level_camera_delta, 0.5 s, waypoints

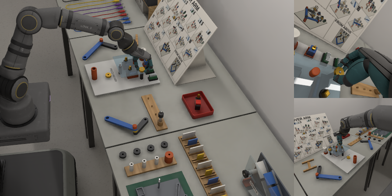R 22 1071 1244, 0 100 1, 100 0 -9, 18, tips 12 21 104, 19 51 105, 3 52 105. Camera 1134, 3 71 71, 100 -4 0

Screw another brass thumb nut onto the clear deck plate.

R500499500500565500486t503516495i499490496m500496498
